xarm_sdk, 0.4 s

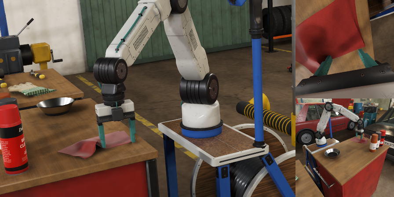R 710 332 1003, 0 0 -100, -100 9 0, 83. Camera 1098 1669 1493, -34 -91 -25, -93 37 -9
arm.set_servo_cartesian([709.9, 332.0, 1003.1, -179.9, -0.1, -95.0])
arm.set_gripper_position(641)

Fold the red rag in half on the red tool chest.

arm.set_servo_cartesian([712.9, 332.6, 1011.5, -179.9, -0.1, -93.7])
